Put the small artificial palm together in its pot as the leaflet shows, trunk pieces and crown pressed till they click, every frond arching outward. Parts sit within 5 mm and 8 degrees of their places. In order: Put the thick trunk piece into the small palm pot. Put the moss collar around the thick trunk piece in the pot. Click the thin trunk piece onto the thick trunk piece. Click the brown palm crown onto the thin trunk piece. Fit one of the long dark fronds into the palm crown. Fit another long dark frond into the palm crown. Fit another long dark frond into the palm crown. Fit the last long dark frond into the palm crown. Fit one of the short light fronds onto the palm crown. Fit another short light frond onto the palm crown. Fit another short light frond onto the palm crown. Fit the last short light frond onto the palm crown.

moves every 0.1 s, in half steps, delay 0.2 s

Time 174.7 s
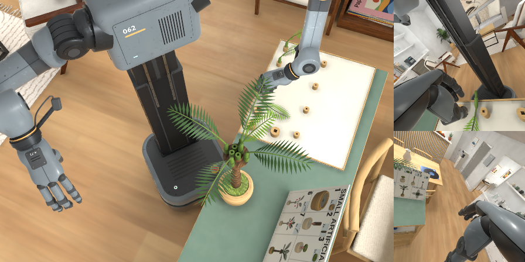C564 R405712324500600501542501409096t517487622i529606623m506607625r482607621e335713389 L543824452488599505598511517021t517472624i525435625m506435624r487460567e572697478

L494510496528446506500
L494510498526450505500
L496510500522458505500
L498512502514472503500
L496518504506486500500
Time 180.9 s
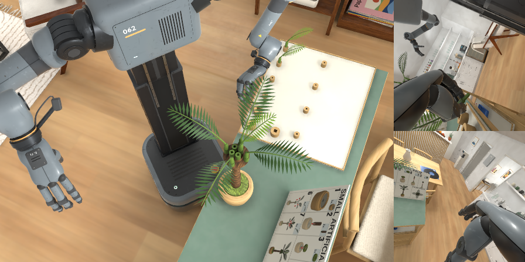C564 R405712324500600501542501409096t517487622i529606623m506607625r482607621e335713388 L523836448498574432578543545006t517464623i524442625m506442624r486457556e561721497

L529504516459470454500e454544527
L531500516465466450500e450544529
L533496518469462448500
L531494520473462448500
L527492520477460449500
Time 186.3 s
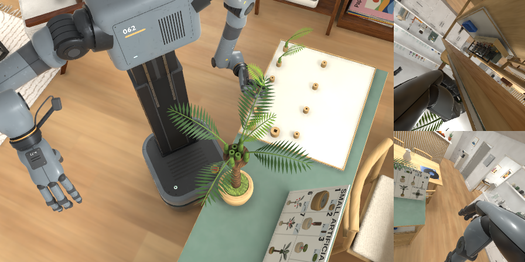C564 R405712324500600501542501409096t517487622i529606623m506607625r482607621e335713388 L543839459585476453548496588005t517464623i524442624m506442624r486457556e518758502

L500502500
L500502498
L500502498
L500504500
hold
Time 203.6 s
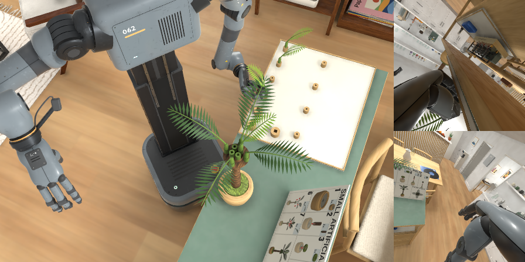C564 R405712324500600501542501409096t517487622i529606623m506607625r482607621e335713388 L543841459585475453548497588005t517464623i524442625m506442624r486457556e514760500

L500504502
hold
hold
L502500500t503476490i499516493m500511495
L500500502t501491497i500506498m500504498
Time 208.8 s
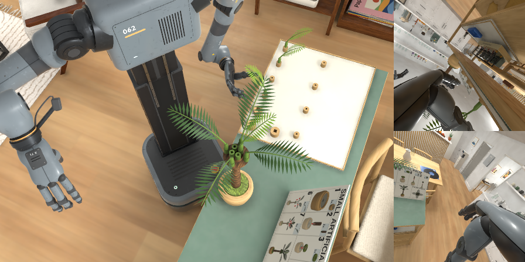C564 R405712324500600501542501409096t517487622i529606623m506607625r482607621e335713388 L528839468585479451549497587096t517512622i529396624m506393624r482393621e509757506

L515500587529518556500t499489500m500511500r501512500
L524490577529514558500t500488500i499506499m500512500r501512500
L533480560527508560500t500485500i499510500m500512500r501512500
L540472544525502561500t500487500i499513500m500512500r501512500
L544464529525496559500t500497500i499512500m500512500r501512500e589412491
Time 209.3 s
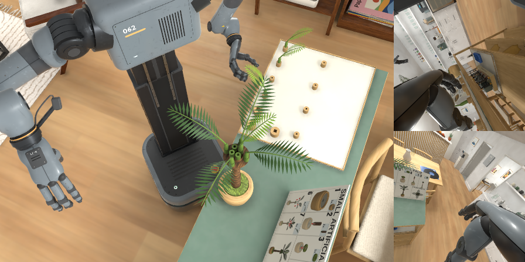C564 R405712324500600501542501409096t517487622i529606623m506607625r482607621e335713388 L530842488574529439563504578065t517491624i528410625m506410625r484411621e526739520

L547460515523494555500t500499500i499510500m500510500r501506500e583412477
L550456503523490553500t500499500i500505500m500505500r500505500
L550452495523488549500i500504500m500503500r500503500
L547450487523486545500t500501500i500501500m500501500
L545448481526484544500t500495499i500504499m500503499
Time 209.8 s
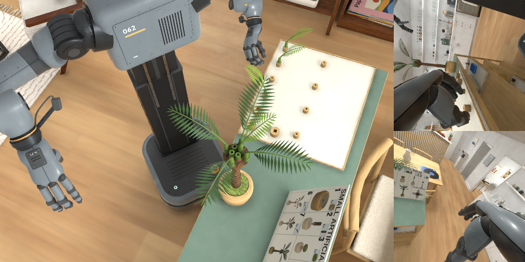C564 R405712324500600501542501409096t517487622i529606623m506607625r482607621e335713388 L541834496546576454553518583038t517481624i526427625m506427625r485425621e549715517

L544448472528482542500t500498500i500501500m500501500
L542452468530480538500t500495500i500502500m500501500
L540454462530478534500t500501500i500499500m500499500
L540454458530476530500t500501500i500499500
L544454460533474526500
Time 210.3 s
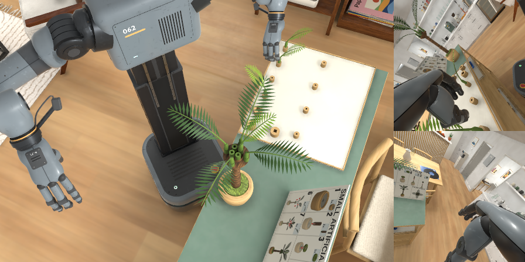C564 R405712324500600501542501409096t517487622i529606623m506607625r482607621e335713388 L552821491516597482531512594032t517477623i526430624m506429624r485428621e561690505

L550456461535472520500
L556460465537468514500
L562464471540464508500
L567468482540464502500
L570474494540464498500
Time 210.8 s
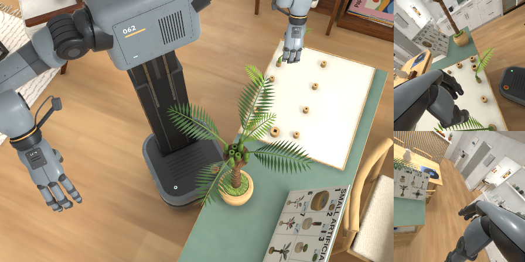C564 R405712324500600501542501409096t517487622i529606623m506607625r482607621e335713388 L564809482494599515505485599033t517478623i526429624m506428624r485428621e562670493

L568480504540462496500
L563484514540462494500
L555488523540464492500
L546490529540464492500
L534492534539464492500
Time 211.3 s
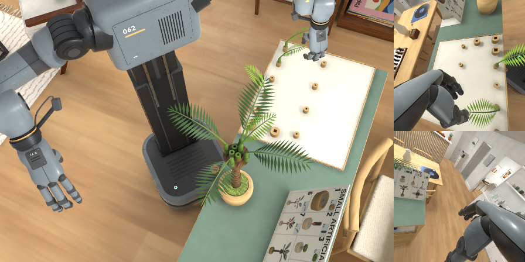C564 R405712324500600501542501409096t517487622i529606623m506607625r482607621e335713388 L581802483484587547472450582033t517478623i526429624m506428624r485428621e560663487

L520496537537468492500
L510500531530474494500
L503504524524480497500
L497512522514490499500
L491518522
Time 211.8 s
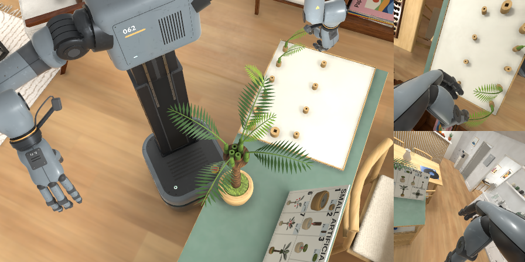C564 R405712324500600501542501409096t517487622i529606623m506607625r482607621e335713388 L588800492470568567447430547033t517478623i526429624m506428624r485428621e562666489

L493512516500500500500
hold
hold
hold
L491512516500498500500t500498500i500502500m500502500r500503500
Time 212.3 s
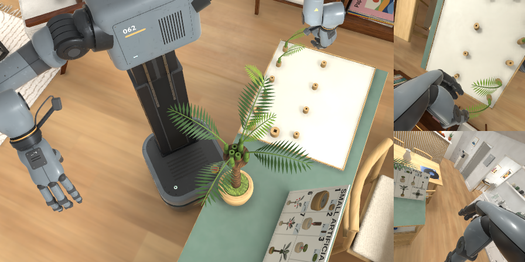C564 R405712324500600501542501409096t517487622i529606623m506607625r482607621e335713388 L587802496467564570445427540033t517478623i526429624m506428624r485428621e562670490

L484524533500494500500t500495500i500504500m500504500r500505500
L482534541m500504500
L482538543t500499500i500499500m500499500r500503500
L482536539t501493499i500504500m500502500
L482530533t500499500i500502500
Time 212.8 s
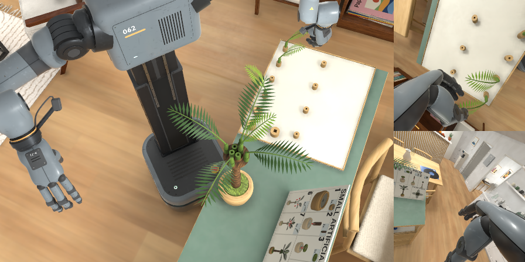C564 R405712324500600501542501409096t517487622i529606623m506607625r482607621e335713388 L583808503465564569444427539026t517474623i525432624m506432624r486432621e563673492

L487524525t500495499i500503499m500502500
L491518520t501488497i499507498m500504499
L493510512t500502500i500499500m500501500
Lt500505501i500498501
Lt499508502m500499501
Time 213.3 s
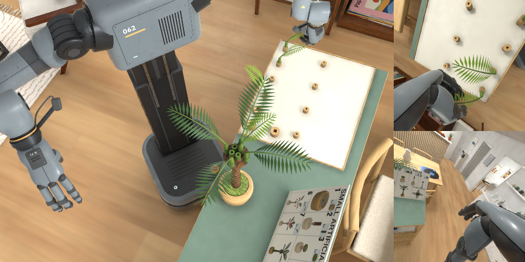C564 R405712324500600501542501409096t517487622i529606623m506607625r482607621e335713388 L580815510465564569444427539013t518465622i525437623m506434624r486433621e563679496

Lt499501501i500501501m500502501r500503500
Lt500497500i500504500m500504500r500505500
Lt500495500i500505500m500505500
Lt500496500i499506500m500506500r500505500
Lt500496500i500505500m500505500r500505500
Lt500496500i499505500m500505500r500505500
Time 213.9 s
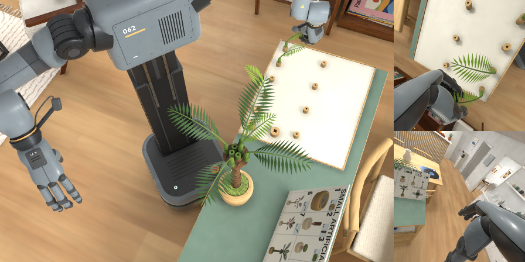C564 R405712324500600501542501409096t517487622i529606623m506607625r482607621e335713388 L580815511465564569444427539016t517469623i525437625m506437625r486437621e563679496

Lt500496500i499506500m500506500r500505500
Lt500496500i499505500m500505500r500505500
Lt500496501i499506500m500505500r500505500
Lt500496500i500503499r500504500
Lt501490496i499507497m500503498r501506500
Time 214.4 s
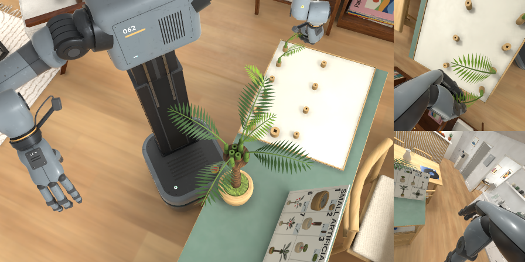C564 R405712324500600501542501409096t517487622i529606623m506607625r482607621e335713388 L580815511465564569444427539002t517464623i524445625m506446625r487444621e563679496

Lt503478490i499513494m500506496
Lt504470485i498519491m500508495
Lr500506497
Lt504471486i498519491m500509496
hold
